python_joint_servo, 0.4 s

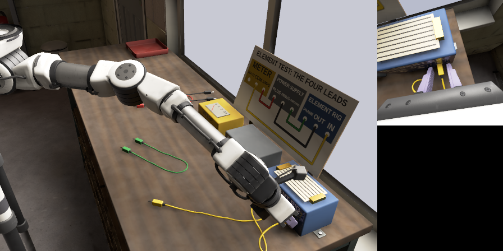R joints 41 93 117 42 -77 -67 95, 713 -616 45, 57 -7 -82, -12 -99 1, 32. Torso joints 646. Base. Camera 221 -979 671, 43 72 -54, 85 -52 0
arm.servo_j([0.717, 1.628, 2.047, 0.740, -1.338, -1.174, 1.655])
arm.gripper.move(0.032)
torso.move(0.646)
base.move(0.000, 0.000, 0.000)

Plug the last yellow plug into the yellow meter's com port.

arm.servo_j([0.706, 1.657, 2.071, 0.796, -1.356, -1.180, 1.620])
torso.move(0.648)
